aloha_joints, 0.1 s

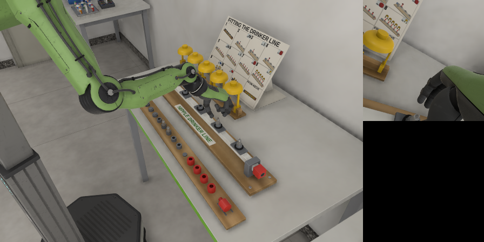R joints -1 30 83 -52 46, 469 -435 135, 4 -7 -100, 78 -62 7, 30, tips 15 24 124, 24 69 125, 7 69 125, -10 40 66. Torso joints 937. Base. Camera -214 -915 786, 55 54 -63, 66 -75 -7
[-0.018, 0.516, 1.445, -0.904, 0.808, 0.31, 0.015, 0.024, 0.124, 0.024, 0.069, 0.125, 0.007, 0.069, 0.125, -0.010, 0.040, 0.066, 0.937, 0.000, 0.000, 0.000]

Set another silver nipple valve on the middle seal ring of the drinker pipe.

[-0.079, 0.521, 1.585, -0.985, 0.825, 0.31, 0.016, 0.025, 0.124, 0.024, 0.069, 0.125, 0.007, 0.069, 0.125, -0.010, 0.041, 0.065, 0.937, 0.000, 0.000, 0.000]
